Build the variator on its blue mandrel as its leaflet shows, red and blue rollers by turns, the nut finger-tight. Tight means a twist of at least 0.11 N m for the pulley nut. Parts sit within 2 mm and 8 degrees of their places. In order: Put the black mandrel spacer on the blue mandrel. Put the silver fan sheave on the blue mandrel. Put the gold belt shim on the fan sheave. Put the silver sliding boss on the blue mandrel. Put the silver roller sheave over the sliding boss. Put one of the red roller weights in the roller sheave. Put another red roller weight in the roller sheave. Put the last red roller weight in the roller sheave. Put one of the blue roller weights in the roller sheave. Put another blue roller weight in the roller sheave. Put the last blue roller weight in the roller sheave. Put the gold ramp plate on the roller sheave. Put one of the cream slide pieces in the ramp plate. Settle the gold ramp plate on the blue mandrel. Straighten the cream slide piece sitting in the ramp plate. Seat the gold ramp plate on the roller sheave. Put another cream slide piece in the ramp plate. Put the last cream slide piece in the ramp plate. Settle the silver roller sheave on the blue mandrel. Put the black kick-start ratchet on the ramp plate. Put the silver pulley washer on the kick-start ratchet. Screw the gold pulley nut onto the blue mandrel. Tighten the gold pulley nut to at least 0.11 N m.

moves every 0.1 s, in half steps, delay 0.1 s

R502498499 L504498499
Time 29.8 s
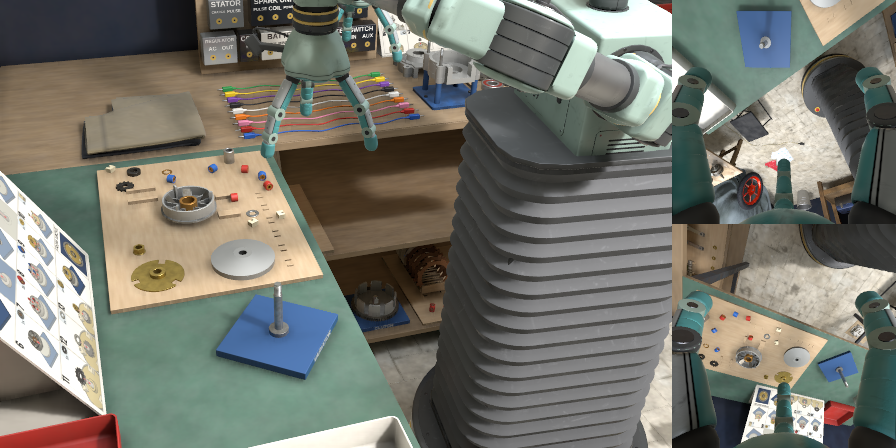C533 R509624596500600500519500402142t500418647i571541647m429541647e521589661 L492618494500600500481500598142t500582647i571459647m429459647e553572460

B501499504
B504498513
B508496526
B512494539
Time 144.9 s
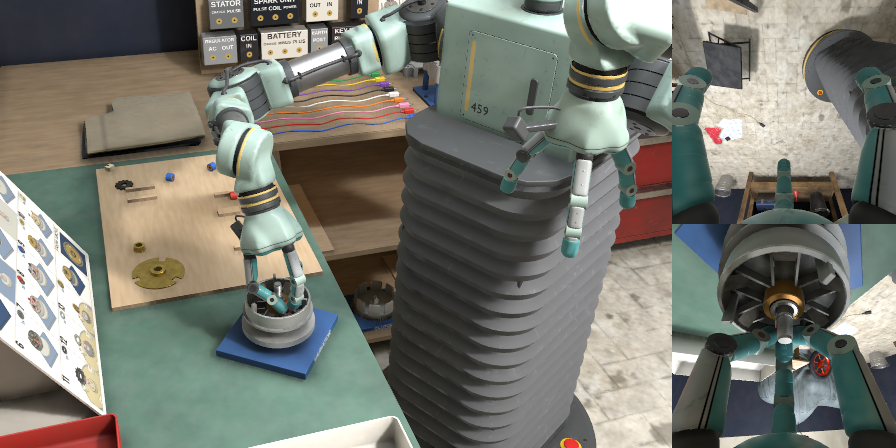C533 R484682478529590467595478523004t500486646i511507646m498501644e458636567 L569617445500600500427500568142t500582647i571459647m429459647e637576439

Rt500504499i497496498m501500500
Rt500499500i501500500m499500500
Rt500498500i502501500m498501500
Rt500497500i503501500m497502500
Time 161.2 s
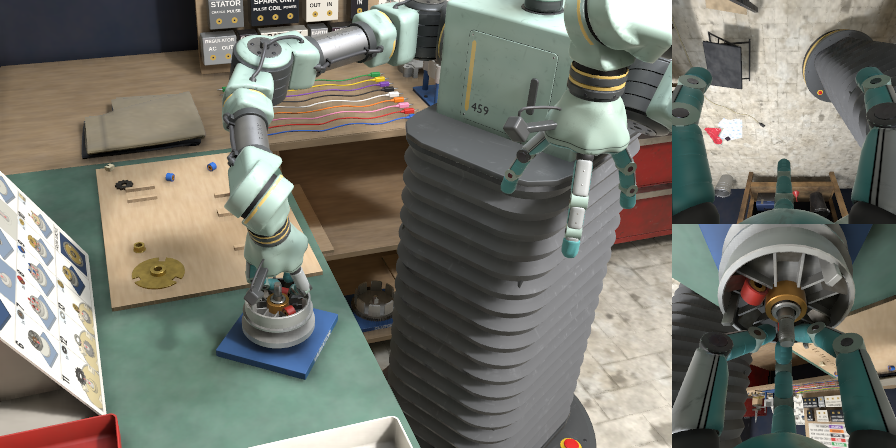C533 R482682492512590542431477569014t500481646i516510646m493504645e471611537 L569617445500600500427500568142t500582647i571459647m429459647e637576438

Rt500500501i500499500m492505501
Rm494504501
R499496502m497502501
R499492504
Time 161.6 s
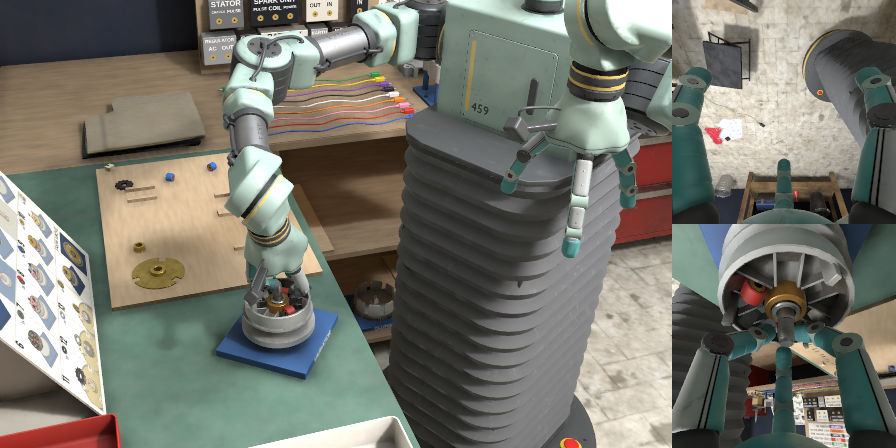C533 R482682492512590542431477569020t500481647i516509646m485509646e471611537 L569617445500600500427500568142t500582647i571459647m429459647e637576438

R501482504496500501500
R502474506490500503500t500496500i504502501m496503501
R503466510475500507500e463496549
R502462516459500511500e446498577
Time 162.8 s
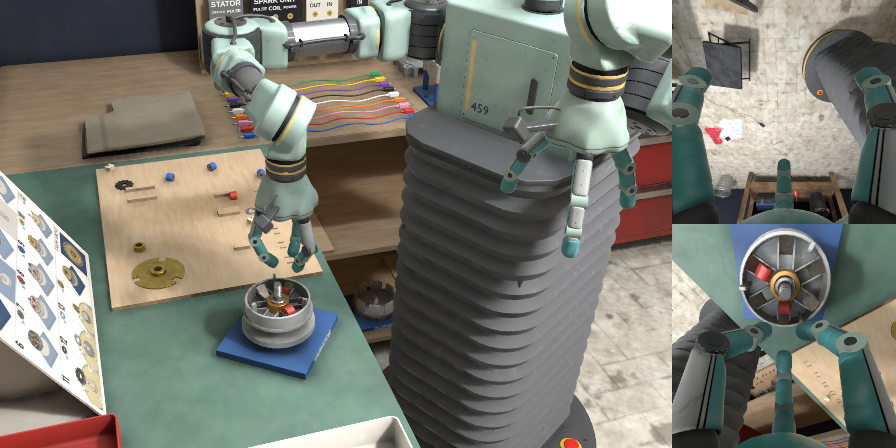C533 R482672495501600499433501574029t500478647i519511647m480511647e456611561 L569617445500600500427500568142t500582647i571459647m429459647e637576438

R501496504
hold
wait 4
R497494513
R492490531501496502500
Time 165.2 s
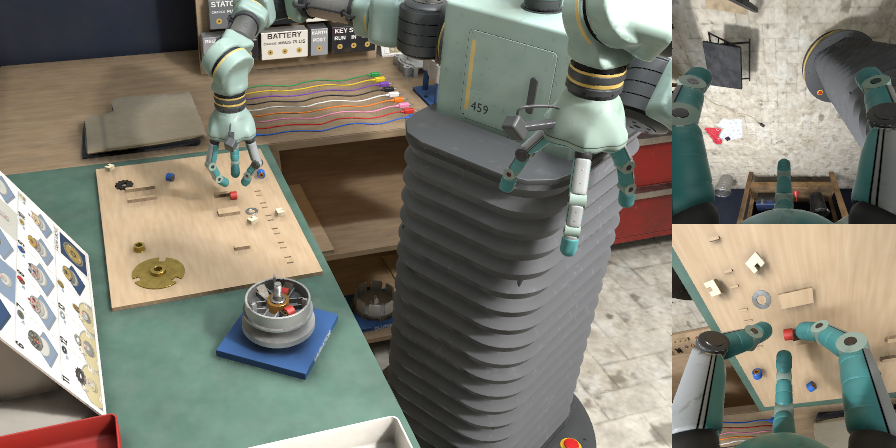C533 R449689587501600499408501540029t500478647i519511647m480511647e471614653 L569617446500600500427500568142t500582647i571459647m429459647e637576438

R489524536
hold
R501500504
hold
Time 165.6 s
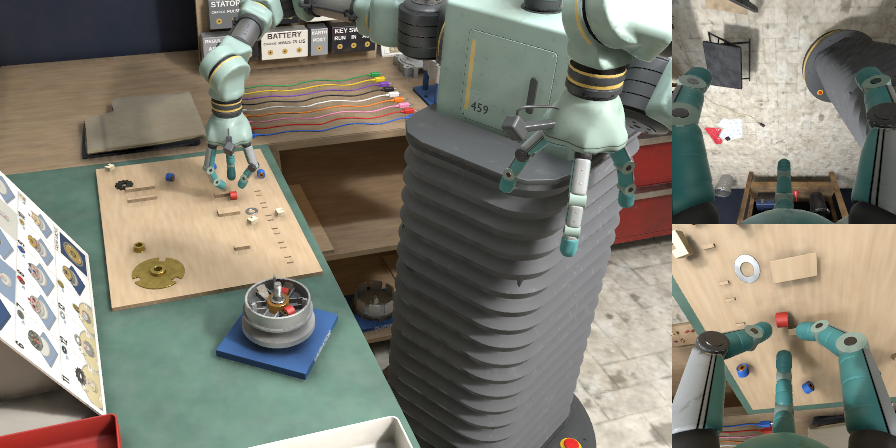C533 R448693592500600500407500538029t500478647i519511647m480511647e473614655 L569617446500600500427500568142t500582647i571459647m429459647e637576438

hold
hold
hold
R503496497
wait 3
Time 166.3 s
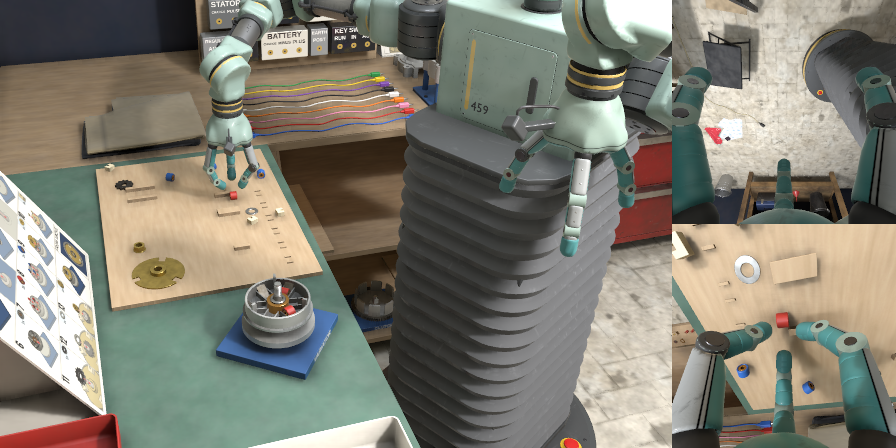C533 R448693591500600500407500538029t500478647i519511647m480511647e472614655 L569617446500600500427500568142t500582647i571459647m429459647e637576438

hold
R504502499500494500500
R504508499500486500500
R504520499500484500500
R504526499500486500500
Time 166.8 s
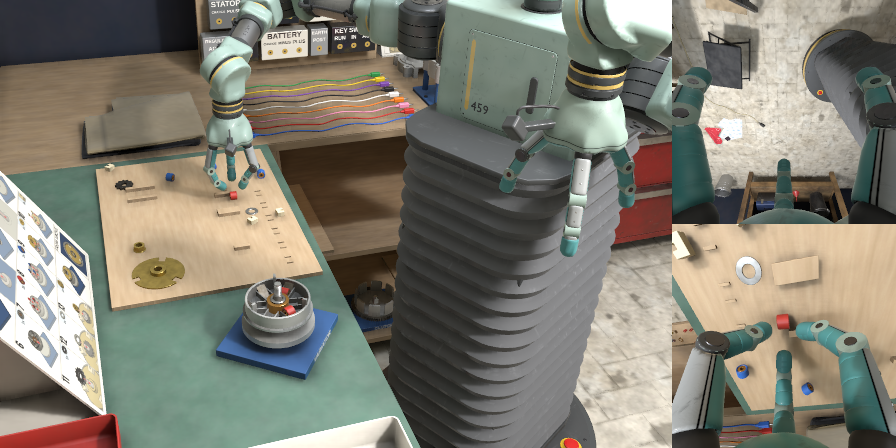C533 R448694591500600500406500533029t500478647i519511647m480511647e472614654 L569617446500600500427500568142t500582647i571459647m429459647e637576438

R502526499
R502518499
R502510501
hold
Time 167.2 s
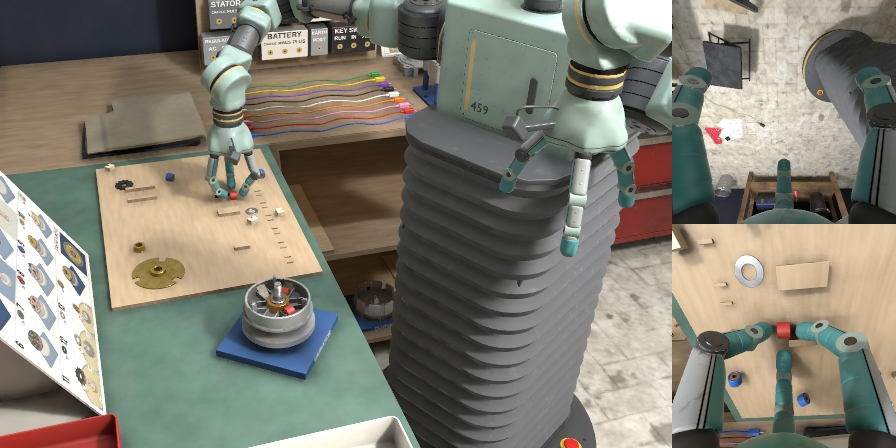C533 R448698591500600500404500529029t500478647i519511647m480511647e471615653 L569617446500600500427500568142t500582647i571459647m429459647e637576438

hold
hold
Rt500505500i496497500m504498500
Rt500506500i495497500m505497500
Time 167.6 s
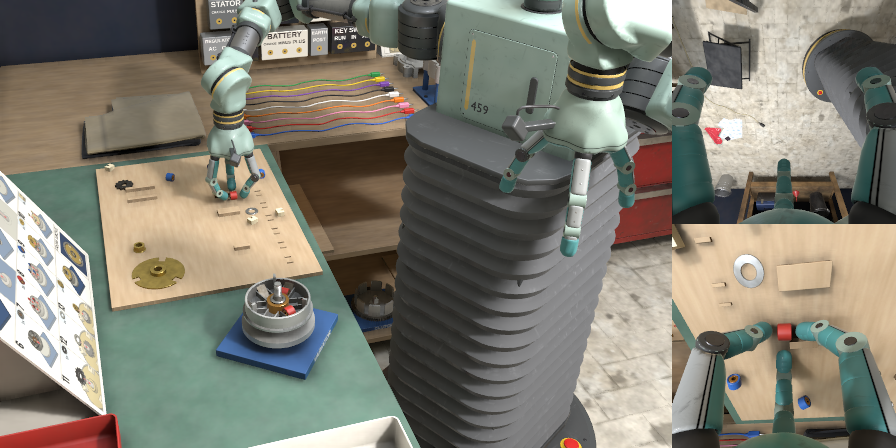C533 R448699591500600500404500529028t500478647i519511647m481511647e471615653 L569617446500600500427500568142t500582647i571459647m429459647e637576438

Rt500506500
Rt500506500i495497500m505497500
Rt500506500i495497500m505497500
Rt500502500i497498500m505497500
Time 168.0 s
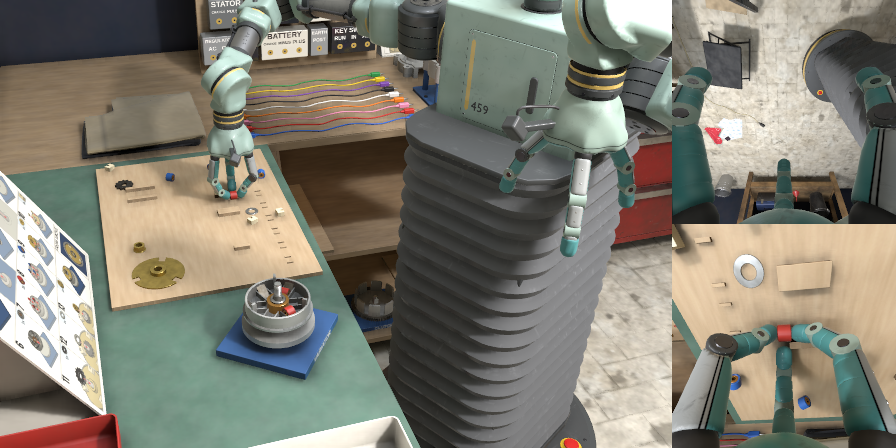C533 R448699591500600500404500529015t500485648i514509648m487508647e471615653 L569617446500600500427500568142t500582647i571459647m429459647e637576438

Rt500500499i500499499m505497500
Rm505497500
Rm505497500
Rm506497499
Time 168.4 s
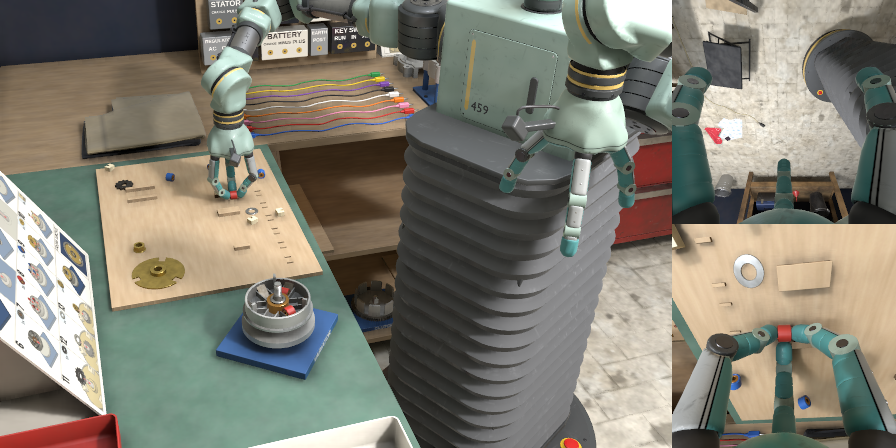C533 R448699591500600500404500529012t500484647i514509647m492505647e471615653 L569617446500600500427500568142t500582647i571459647m429459647e637576438

Rt500505498i494496497m504498497
Rt500510496i488493494m509495493
Rt500514493i482490490m513493490
R502494499i483489490m513492491
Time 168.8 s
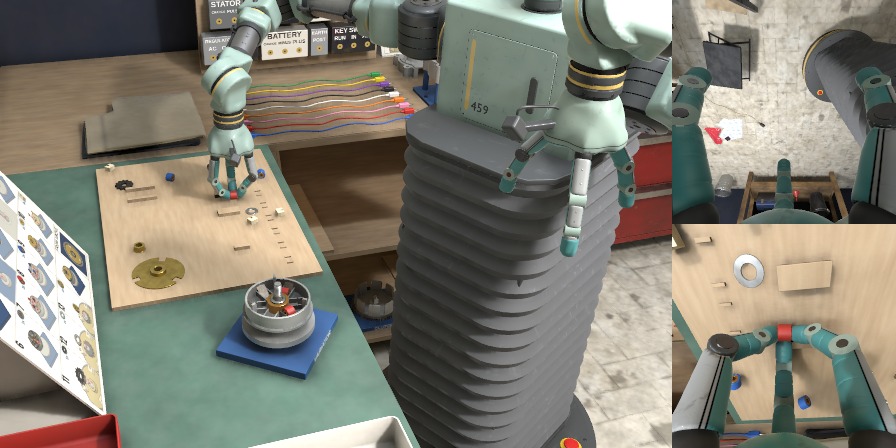C533 R448699591500600500404500529007t500487646i512508646m495503645e471615653 L569617446500600500427500568142t500582647i571459647m429459647e637576438

R502488499
R502478499m512493492
R502468501
R502464501i485488490
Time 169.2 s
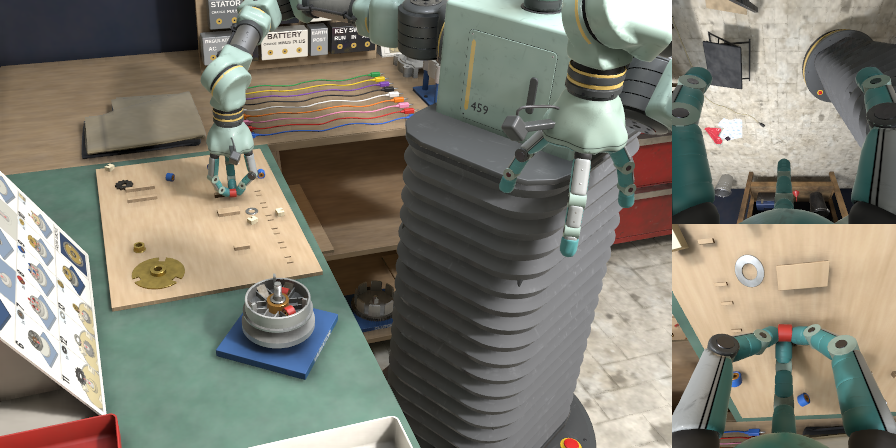C533 R448696591500600500404500529006t500487646i512508646m495503645e472614654 L569617446500600500427500568142t500582647i571459647m429459647e637576438

R502468499
R502476499
hold
hold
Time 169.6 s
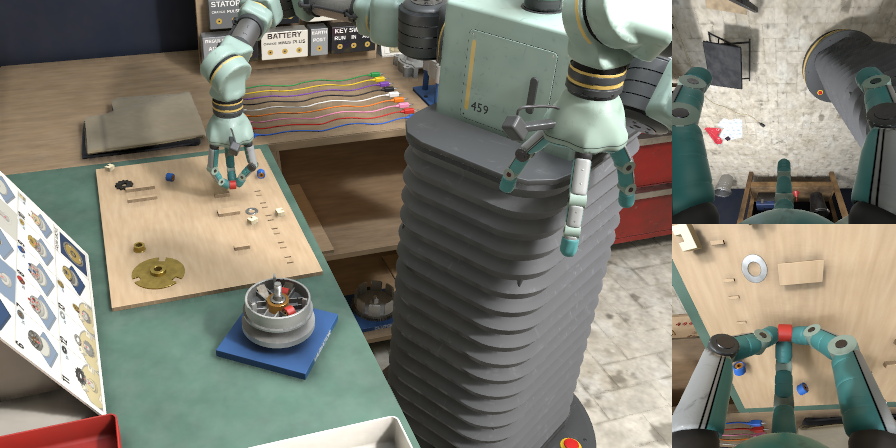C533 R448692591500600500404500529006t500487646i512508646m495503645e472614655 L569617446500600500427500568142t500582647i571459647m429459647e637576438

hold
hold
R506484490501496502500
R507464473501490504500i485487490m512494493
R515432438500476506500
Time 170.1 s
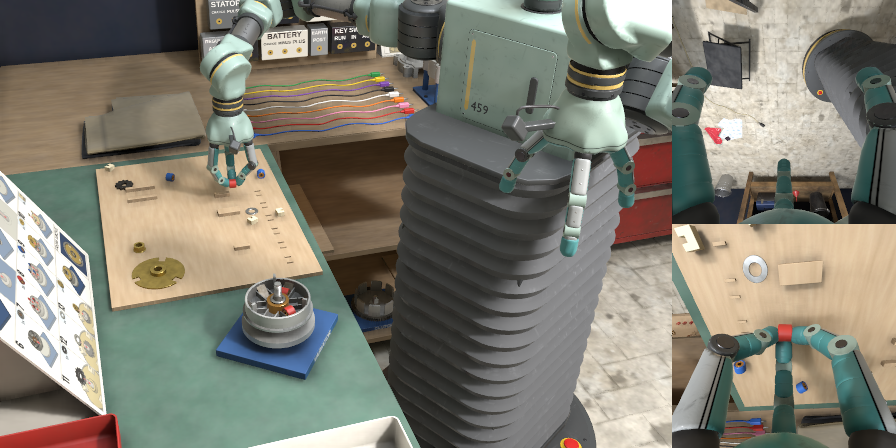C533 R449690590499600500404499527006t500487646i512508646m495503645e472614654 L569617446500600500427500568142t500582647i571459647m429459647e637576438

R522406405499462511500
R530394374500448515500
R536400356501440518500e427472381 Le498500501
R539428345503436520500
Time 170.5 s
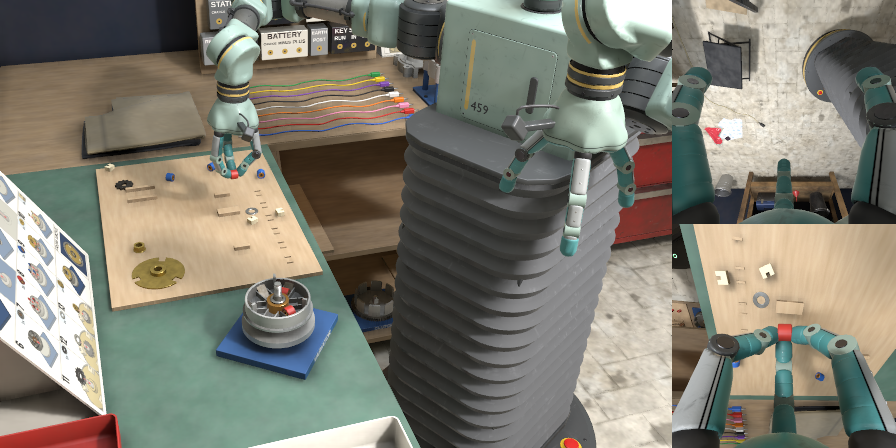C533 R452675571492600498400492501006t500487646i512508646m495503645e463612642 L569617446500600500427500568142t500582647i571459647m429459647e637576438

R539458343506436521500
R541482342508436521500t501513493i485486489m511495493
R541492342508436521500
R541496342508436521500
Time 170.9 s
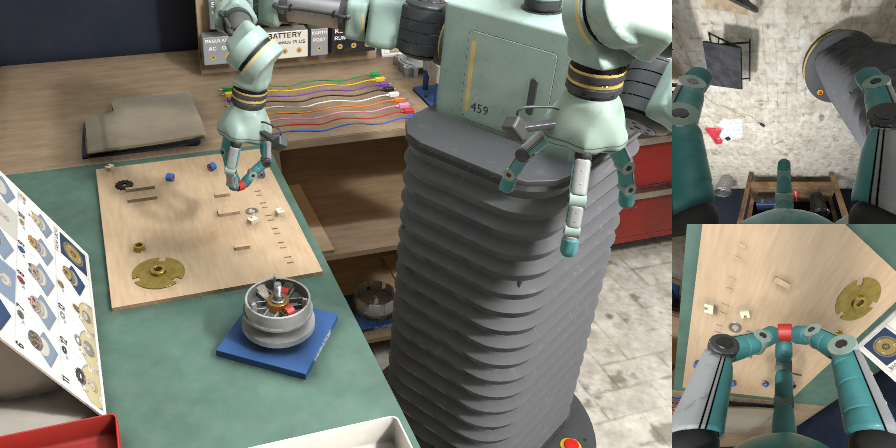C533 R458670544481598497409481464006t500487646i512508646m495503645e452607614 L569617446500600500427500568142t500582647i571459647m429459647e637576439

R541498342510436522500
R538498341512436522500
R538498341514436523500
R539498343516436523500
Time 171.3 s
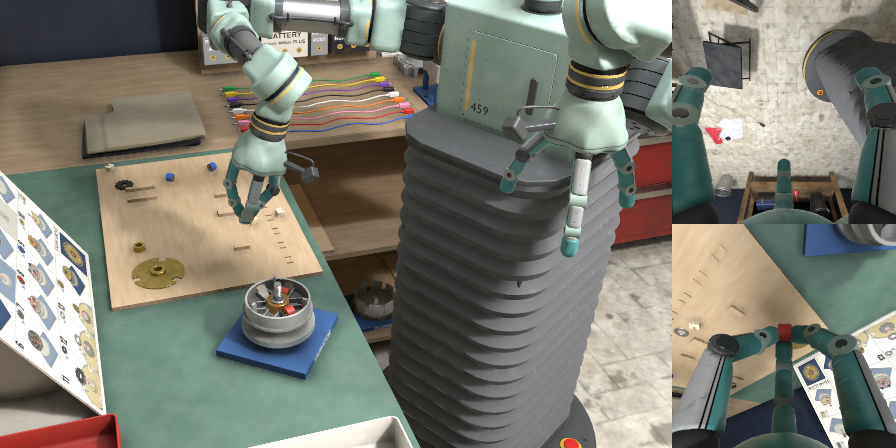C533 R464670517470595495431475432006t500487646i512508646m496503645e451602582 L569617445500600500427500568142t500582647i571459647m429459647e637576439

R539498345516438523500
R536498354516444523500t501513493m510496494
R532500371516450521500
R524506405512462515500
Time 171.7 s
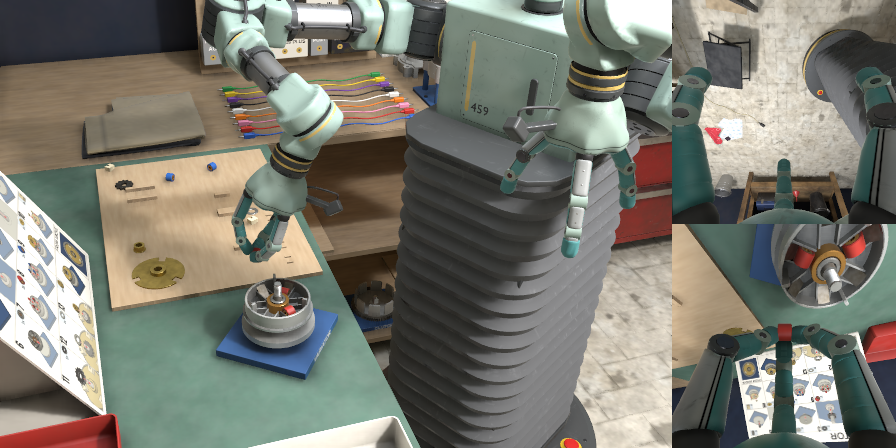C533 R470670491460591493461477411006t500487646i512508646m496503645e460597555 L569617445500600500427500568142t500582647i571459647m429459647e637576439

R515512438509476510500e540494431
R507510471503488505500e523494463
hold
R502500499498498501500
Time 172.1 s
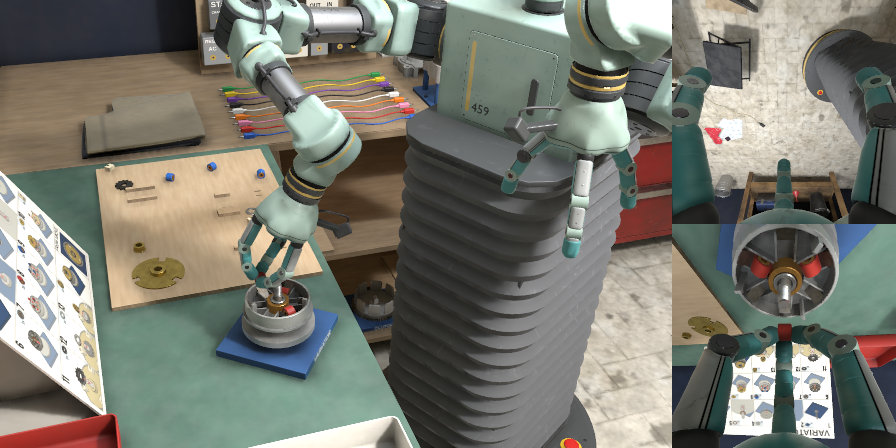C533 R471672483457590493472479406006t500487646i512508646m496503645e466596546 L569617445500600500427500568142t500582647i571459647m429459647e637575439

Rt501513493i485485489m509496495
hold
hold
hold
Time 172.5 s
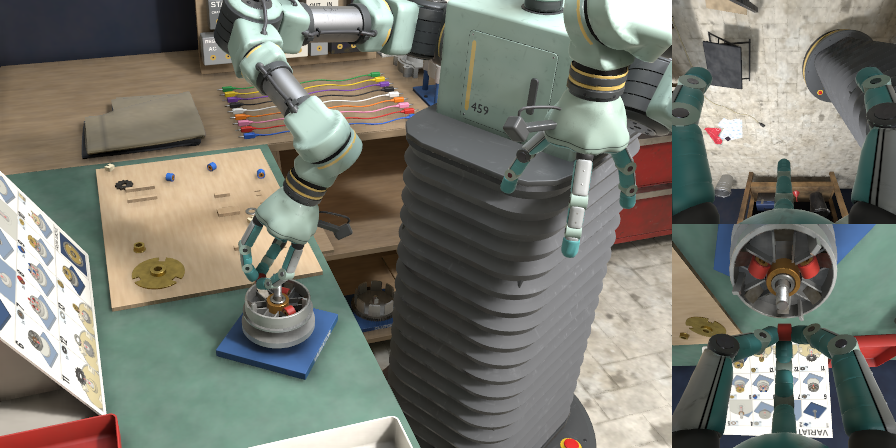C533 R472672483457590492473479406006t500487646i512507646m495503645e466596546 L569617445500600500427500568142t500582647i571459647m429459647e637576439

R499496504
R498498507
hold
Rt501513493m508497495
hold
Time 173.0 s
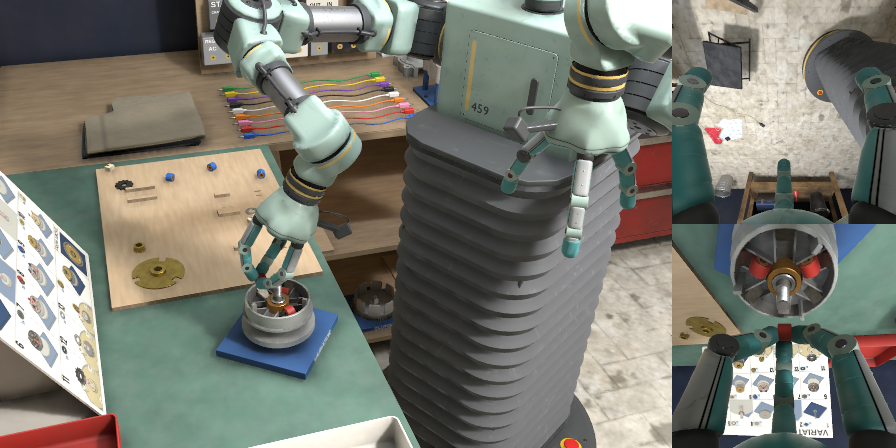C533 R471672483457590492473479406006t500487646i512507646m495503645e465596547 L569617445500600500427500568142t500582647i571459647m429459647e637576439

hold
R499504502500502500500
R497512503
R497528503500504500500t501513493m507497496
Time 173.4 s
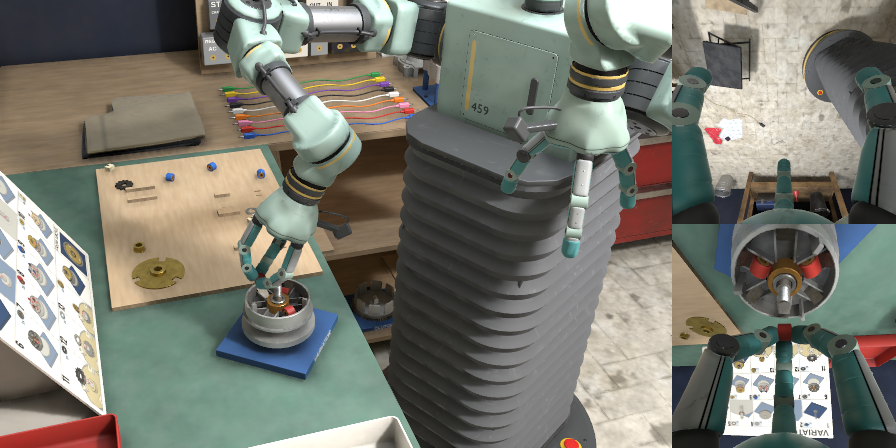C533 R471672483457590492472479406006t500487646i512508646m495503645e465596547 L569617445500600500427500568142t500582647i571459647m429459647e637576439

R497540503
R499540504
R501530504
R501514502
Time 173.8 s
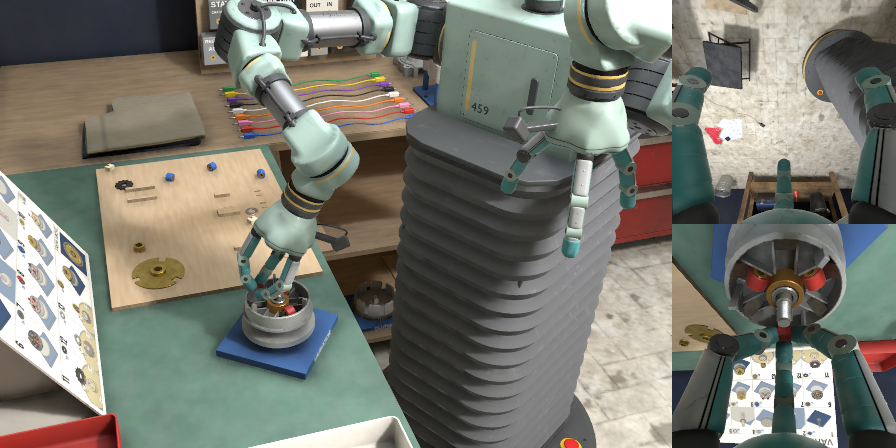C533 R471679483457590493471479407006t500487646i512508646m495503645e465601545 L569617445500600500427500568142t500582647i571459647m429459647e637576439

hold
hold
Rt501513493m506497497
R501498504t501513493
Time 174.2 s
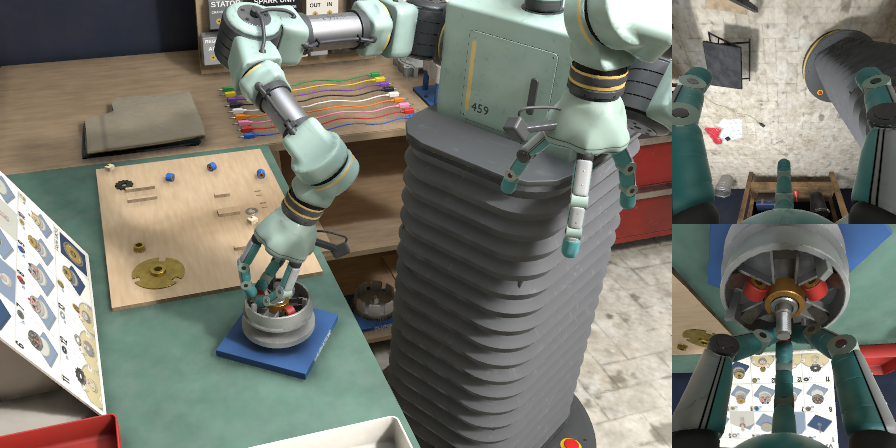C533 R471680483457590493471479407006t500487646i512508646m495503645e465601545 L569617445500600500427500568142t500582647i571459647m429459647e637576439

Rt501513493i485485488
R501500504t501511494i487486490m504499498
R499504502t501509495i489488492m503499498
R499506502t501509495
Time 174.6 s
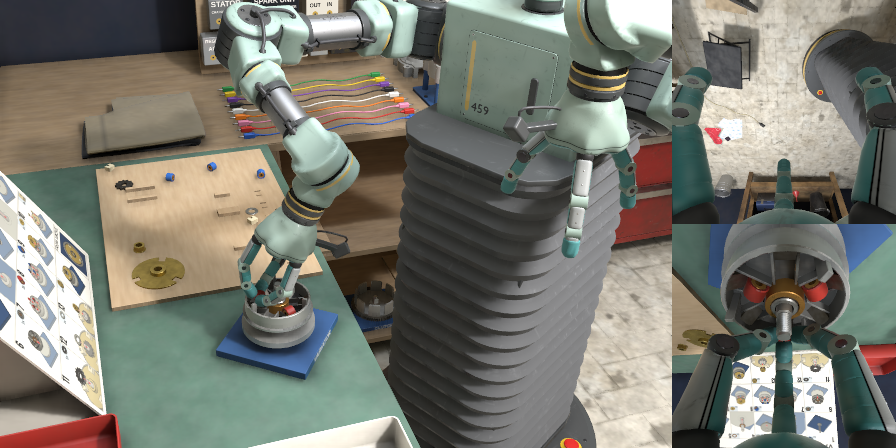C533 R471680483457590493471479407006t500487646i512507646m495503646e465602545 L569617445500600500427500568142t500582647i571459647m429459647e637576439

R499508502t501511495i488488492
R501506502t501511495i488488491m503499499
hold
Rt500505497i494493496m502500499
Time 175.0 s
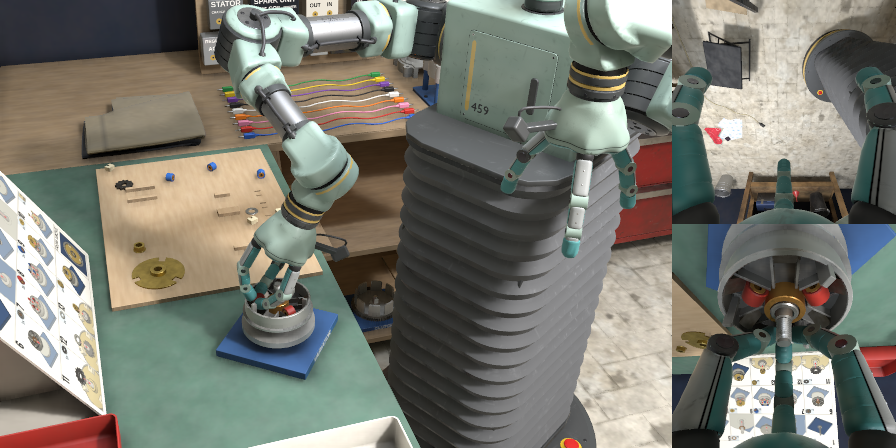C533 R471682483457590493471479407007t500486646i512508646m494503646e465603545 L569617445500600500427500568142t500582647i571459647m429459647e637576439

R501498504t500500499i500500501m500500499
Rt500498500i501501500m499501500
Rt500497500i502501500m497502500
Rt500496500i503501499m496502500
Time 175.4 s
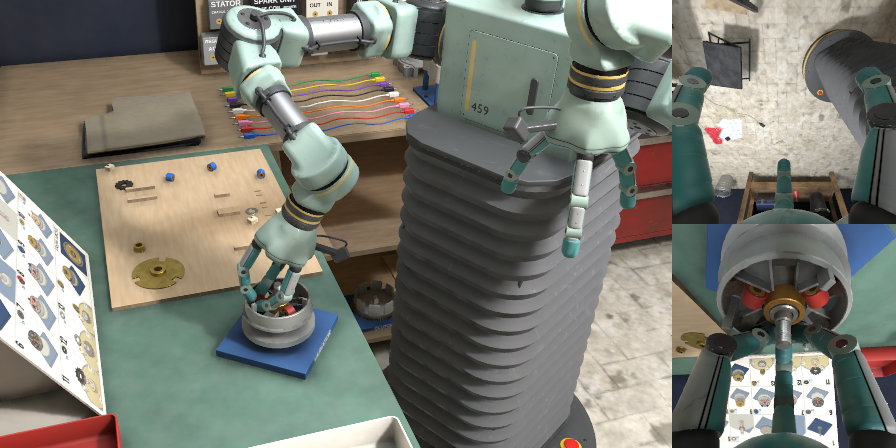C533 R471682483457590493471479407010t500484646i514509647m494503645e465603545 L569617445500600500427500568142t500582647i571459647m429459647e637576439

hold
Rt500499500m496502500
Rt500501500i501500500m494504501
Rt500501500m494504501
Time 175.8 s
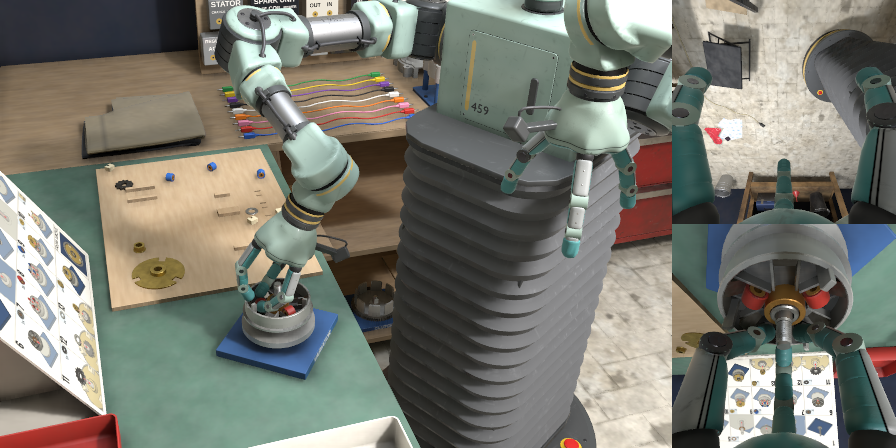C533 R471682483457590493471479407017t500481646i516510646m490506645e465603545 L569617445500600500427500568142t500582647i571459647m429459647e637576439

hold
hold
R501494502
R499488502499502498500
